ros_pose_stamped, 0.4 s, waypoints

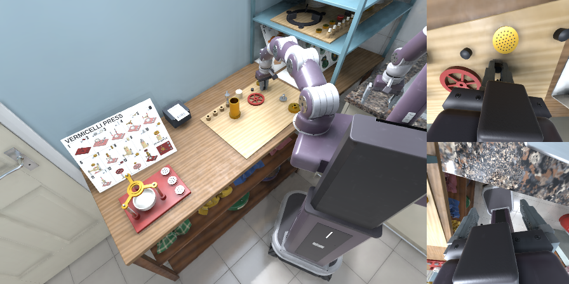R 370 -49 180, 0 0 -100, 0 -100 0, 94. L 500 498 24, 0 0 -100, 70 -72 0, 16. Base. Camera -574 210 948, 51 34 -79, 43 -90 -12
right_pose: {position: {x: 0.3703, y: -0.0495, z: 0.1801}, orientation: {x: 1.000, y: 0.000, z: -0.001, w: 0.001}}
right_gripper: {position: 0.0940}
left_pose: {position: {x: 0.4999, y: 0.4975, z: 0.0241}, orientation: {x: -0.927, y: -0.375, z: -0.002, w: 0.002}}
left_gripper: {position: 0.0164}
base: {forward: 0.0000, left: 0.0000, turn_left: 0.000}

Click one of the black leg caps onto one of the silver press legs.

right_pose: {position: {x: 0.3706, y: -0.0493, z: 0.1800}, orientation: {x: 1.000, y: 0.000, z: -0.001, w: 0.001}}
left_pose: {position: {x: 0.4952, y: 0.4980, z: 0.0375}, orientation: {x: -0.923, y: -0.386, z: -0.001, w: 0.001}}
left_gripper: {position: 0.0076}
base: {forward: 0.0000, left: 0.0001, turn_left: 0.000}
